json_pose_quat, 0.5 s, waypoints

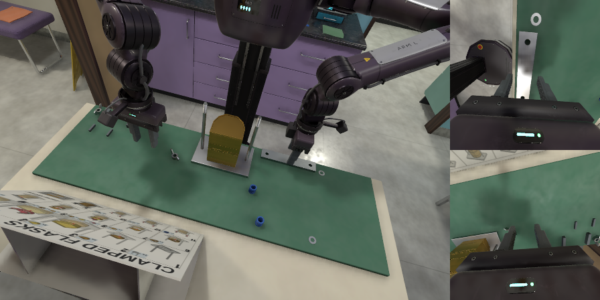R 514 -197 983, 0 0 -100, -9 -100 0, 40. L 365 209 914, 0 0 -100, 100 0 0, 52. Base. Camera 873 47 1466, -63 -6 -77, -24 96 12
{"right": {"position": [0.514, -0.197, 0.983], "rotation": [0.000, -0.999, 0.044, 0.001], "gripper": 0.040}, "left": {"position": [0.365, 0.209, 0.914], "rotation": [0.002, -0.709, -0.706, 0.000], "gripper": 0.052}, "base": [0.000, 0.000, 0.000]}

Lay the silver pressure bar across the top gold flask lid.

{"right": {"rotation": [0.001, -0.999, 0.044, 0.000]}, "left": {"position": [0.364, 0.208, 0.888], "rotation": [-0.001, -0.705, -0.709, -0.002]}}
